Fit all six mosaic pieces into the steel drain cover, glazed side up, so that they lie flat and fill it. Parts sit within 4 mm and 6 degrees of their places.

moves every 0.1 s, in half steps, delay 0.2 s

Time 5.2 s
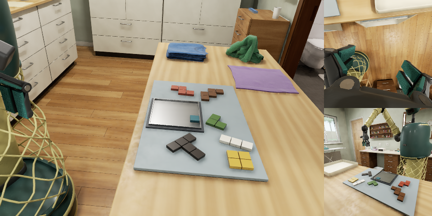C532 R441555317500600500457500410112e352419338

hold
B500500503
B500500513
R501500501 B500500525
R504500504 B500500537
B500500548
B500500557
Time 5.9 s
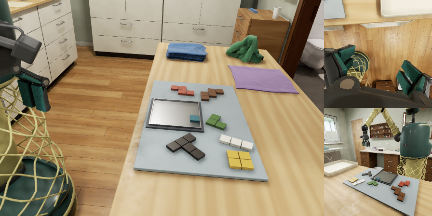C532 R450555326500600500463500407112e361419340

B500500564
R503500503 B500500570
B500500574
B500500575
B500500575
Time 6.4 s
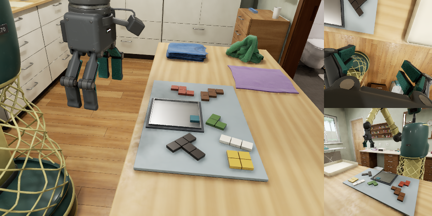C532 R483555366500600500490500400112e389419354

R499498501 B500500572
B500500567
B500500559
B500500550
R497498497 B500500540
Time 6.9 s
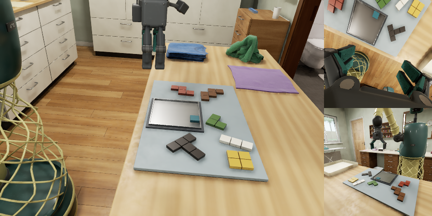C532 R499555407500600500514500401112e414419375

B500500529
B500500517
R499500496
hold
hold
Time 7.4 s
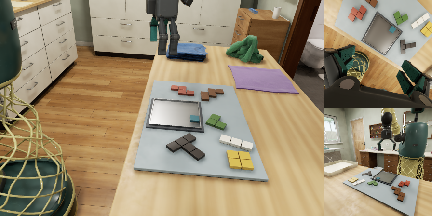C532 R503555423500600500523500403112e421419384

hold
hold
R514510492500504500460
R530522479500510500460
R551540469500516500460
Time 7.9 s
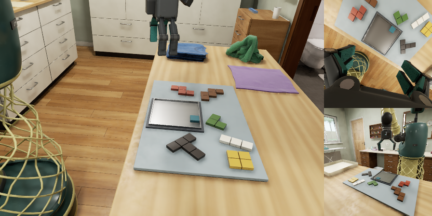C532 R504556422500600500522500402109e422420383

R569552462500522500460
R575562456500526500472
R575568453499526499500
R578568453499526499500
R579566455500526497500
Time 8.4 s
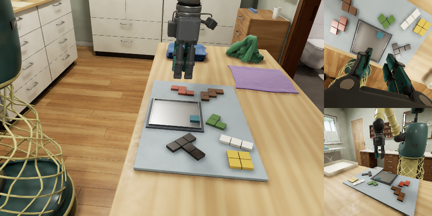C532 R522571411499600500501500400040e438431385

R581566453500526497500e564570493
R581566451500526497500
R584566451499526499500
R585566455499526499500
R578564462500524497500
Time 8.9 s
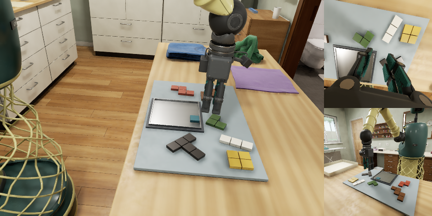C532 R545589397499600500477500403040e456452384

R564560468500520497500
R541544479500514497500
R520526492
R507510499500502497500
hold
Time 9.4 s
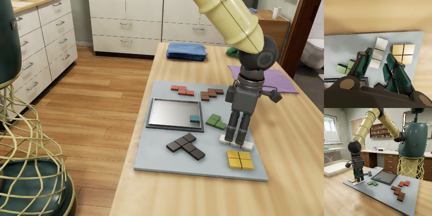C532 R559604389499600500462500408040e467469384

hold
R500514503
R501528504
R501522504
hold
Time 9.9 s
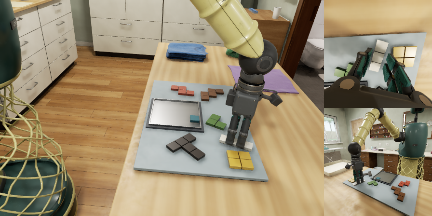C532 R560607390500600500461500408040e468471385

hold
R499496501500500500483
hold
hold
hold
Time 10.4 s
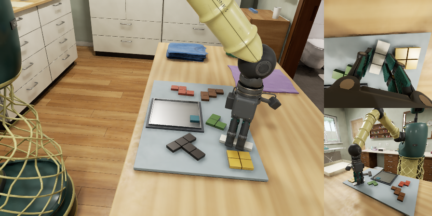C532 R560608390500600500461500408029e469472385

R500498500
R499484499500500500493
R496468501500498500504
R490460513500484500500
R486462523499474501500
R491476517499480501500
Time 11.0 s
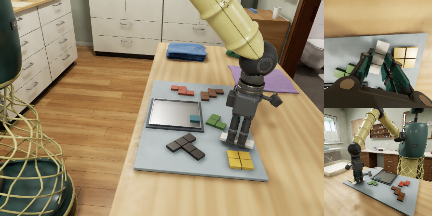C532 R559603391500600500466500406029e466468384

hold
hold
hold
R492498511501486499500
R483498525501468499500e494492486
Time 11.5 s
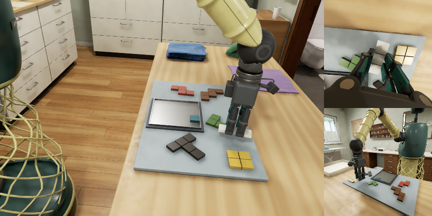C532 R558600393499600500475500403029e465466384

R472498542500446500500e492490486
R462498555500428500500e490488484
R455500565500418500500e489486486
R453500569500414500500e492490486
R453500569500414500500e492492486
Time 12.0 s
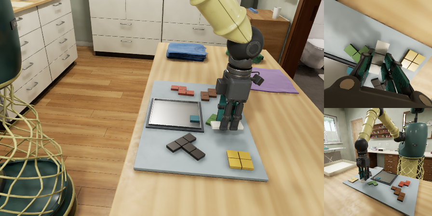C532 R551600403500600500522500402029e463463381

R456498566501414501500e493496484
R457498565501412501500e496500484
R456502564500414500500e499506484
R460510559500422500500e503510489
R469514551501434501500
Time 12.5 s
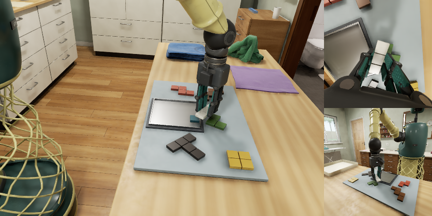C532 R539600422500600500588500452029e461462378

R483514534501456501500
R491510517500478500500
R497504506
R499500501
hold
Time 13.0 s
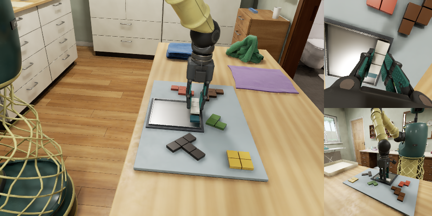C532 R533603432500600500600500494029e463464378

hold
R497510500500498500500
R496518501
R500514503
R504502501
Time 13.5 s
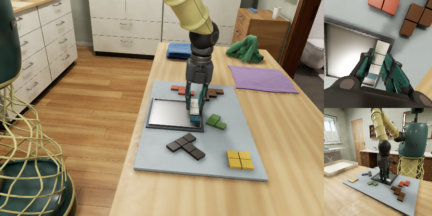C532 R533606432500600500600500495029e464465378

hold
hold
hold
R500500500500500500514
R500500500500500500505
hold
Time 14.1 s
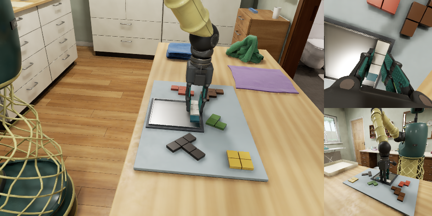C532 R534606432500600500600500495030e464466378

hold
hold
hold
R499494501
R497486500500502500500
R497476486500508500500
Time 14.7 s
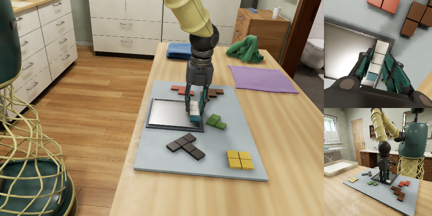C532 R534606432500600500600500495035e464466378

R494472463500516500500
R492478438500528500540
R487488414500538500540e473480453
R485498402500544500540
R483500401500546500540
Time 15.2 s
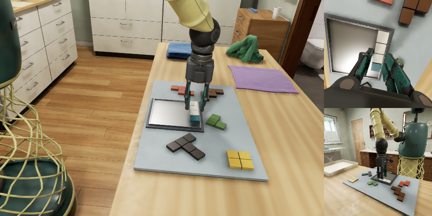C532 R532600421500600500598500478049e458460370

R483504404499546501527
R482508405499546501500
R483518407500544500500
R489528409500540500500e490510465
R494530432499528501500e499516476
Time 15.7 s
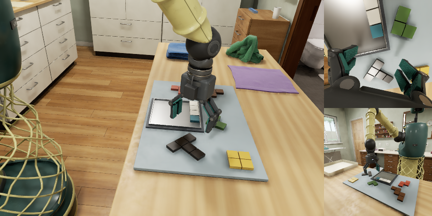C532 R527602394500600500579500439103e451457359

R497528463499516501500e506514492
R497518489e507508501
R499506499499502499500e504502504
Re501500504
hold
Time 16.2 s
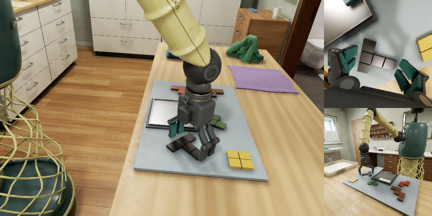C532 R526609381500600501566501425103e452460356

hold
R500498503
R499498504
R500496506
hold
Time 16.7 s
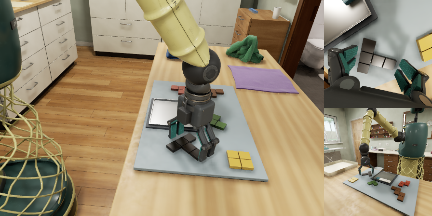C532 R526609381500600500566500425103e452460356

hold
R499500501
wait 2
R499506499
R499512496500498500483
hold
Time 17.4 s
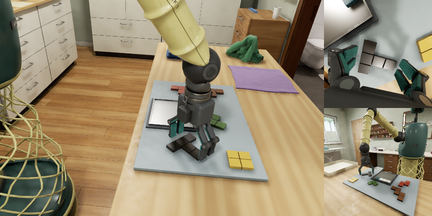C532 R526609382500600500566500425103e452460357

R500502500
hold
R499496501
R499484499500500500493
R500468500500498500500
R499460507500486500504
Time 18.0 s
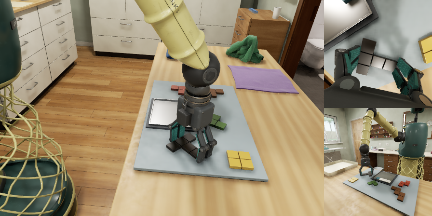C532 R526610381500600500566500425093e452460356

R499460516500474500500
R500476511499480501500
R500492503
hold
R499498501
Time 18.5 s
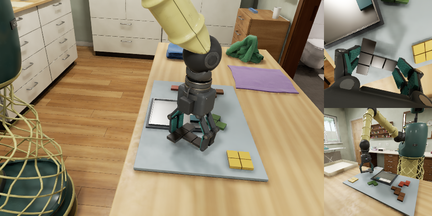C532 R526602383500600500576500435093e449457354

hold
hold
hold
hold
hold
hold
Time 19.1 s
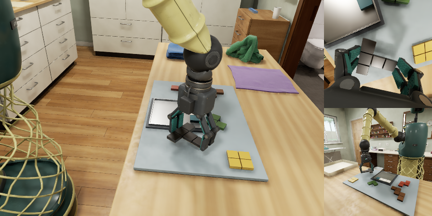C532 R526602383500600500576500435093e448457354

R499500499
hold
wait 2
R499498510500484500500
R499498518500466500500
R499498530500444500500e500516477
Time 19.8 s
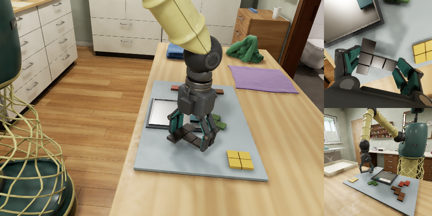C532 R526602383500600500577500436093e448457354

R497496540500424500500e500524472
R496496547501414499500
R496498549501410499500
R497496554500408500500
R496498552500410500500e511530486
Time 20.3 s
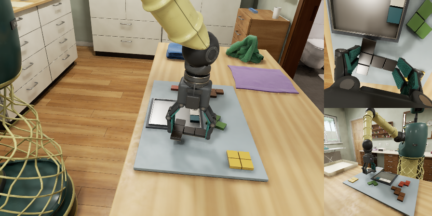C532 R525602393500600500600500497093e449463348

R496500552501410501500e511532486
R496500549503408500500e513530490
R496502549500408500500e514528494
R496502549500410500500e516528499
R497508545500418500500e517528503
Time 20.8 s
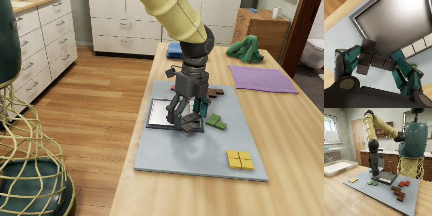C532 R525602407500600500565500576093e453470346

R500512540501430499500
R500514525503454500500
R499512513500478500500
R499504507500492500500
hold
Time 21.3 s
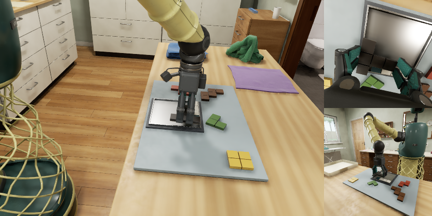C532 R524605417500600500508500600093e457476348

hold
hold
R499508499
R497516497500498500500
R499512499
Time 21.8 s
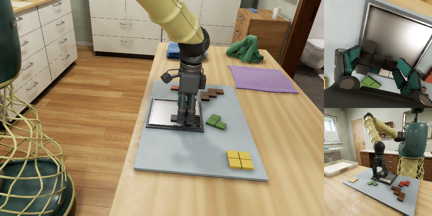C532 R524606417500600500506500600093e457477348

hold
R500498500
hold
hold
R501498501
R501496504
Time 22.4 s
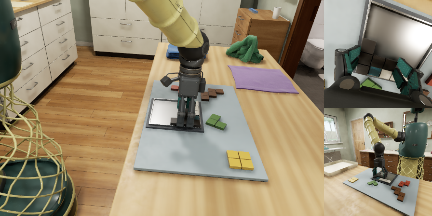C532 R524608417500600500505500600093e457477348

hold
R499498501499500499514
R500498500500500500505
R500498500500500500500
hold
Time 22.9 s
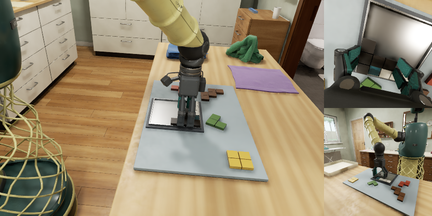C532 R525607417500600500505500600098e457477348

R499498501
R500488500
R506476500500504500500
R525468497500514500500
R551468497500524500475e506500511
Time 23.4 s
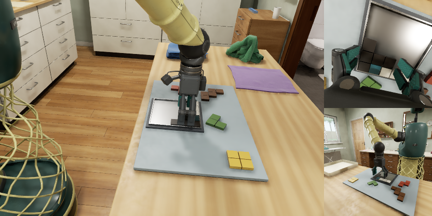C532 R526604417500600500508500600098e457476348

R576482497500534500500e520514525
R591500494500544500500e531522542
R592516496500544500500e537530548
R579524497499538499500e535534544
R549522499499526499500
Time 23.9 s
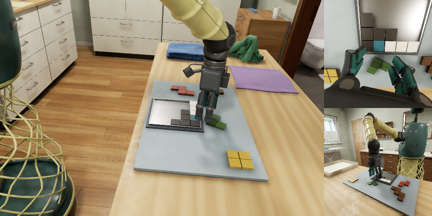C532 R546602415499600500539500592073e463480356

R523516500500512497500
R507506501500504497500
hold
hold
R499500501
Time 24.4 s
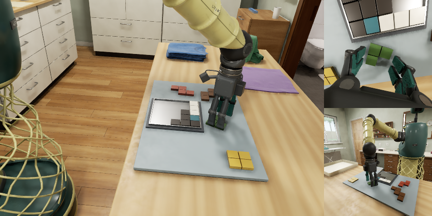C532 R553606415500600500551500586073e467484361

hold
R496502501
R494504503
R496508504
R499512504
hold
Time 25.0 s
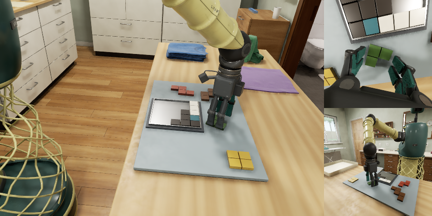C532 R552607416500600500550500586073e467484361

R500502500
hold
hold
R499500501500500500482
hold
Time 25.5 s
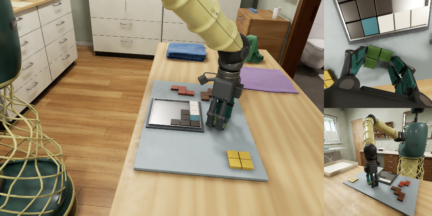C532 R552608416500600500550500586073e467485361

R500498500
hold
R499496501
R499484501500500500493
R494470503500502500504
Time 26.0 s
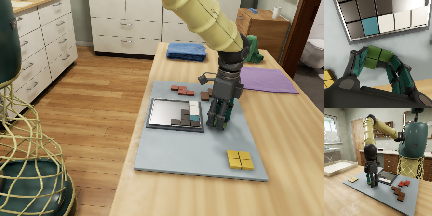C532 R552608416500600500550500586061e467485361

R480462508500510500500
R467462513500518500500
R476476510500514500500
R492490506
hold
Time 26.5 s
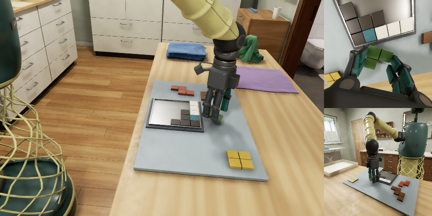C532 R547600418501600500558499581061e463477360

hold
R482498507500512500500
R459498518500528500500
R428498535500550500500
R402500549499568501500e480436534
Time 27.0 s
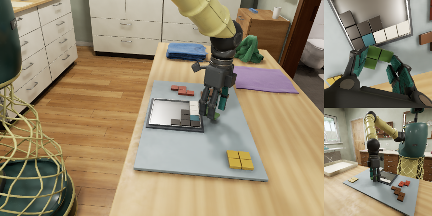C532 R543600419500600501567499575061e462474361

R390498554499574501500
R387500548499576501500
R394510544500572503500
R408520538500562503500
R439518527500540503500
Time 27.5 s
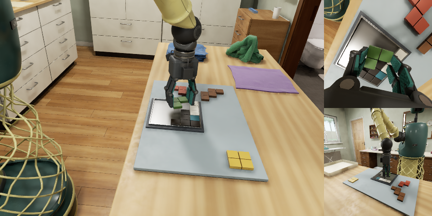C532 R515602432501600500599499515061e456455376

R470510516501520501500
R490506507
R497502503500502500500
R500500503
hold
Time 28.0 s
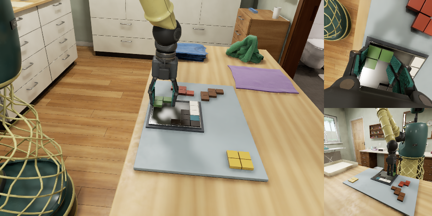C532 R506605436500600500600500495061e456450385

hold
R503506503
R503512506
R499508507
R497500506
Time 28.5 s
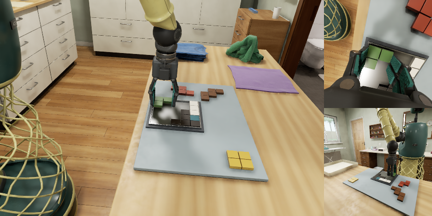C532 R506607437500600500600500495061e457451387

hold
hold
hold
R499498501500500500514
R499498501500500500505
hold
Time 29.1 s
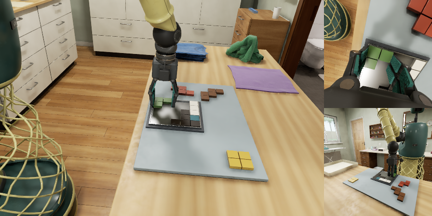C532 R506606438500600500600500495063e457451387

hold
hold
hold
R500494503
R500486500500498500500
